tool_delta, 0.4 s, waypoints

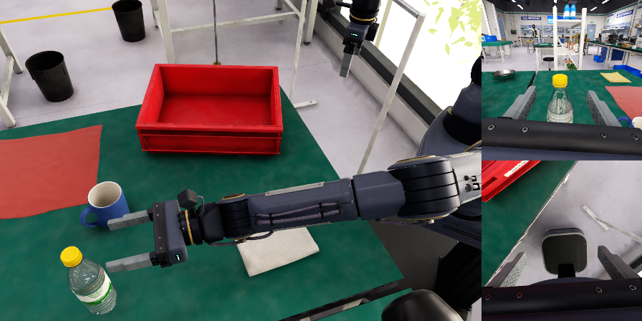R 307 559 868, 0 100 0, 46 0 89, 110. L -217 579 316, -97 5 -23, -23 8 97, 78. Camera 791, 1 75 67, 100 -1 0

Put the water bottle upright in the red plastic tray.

R500500500500500500500 L497501512501506491498
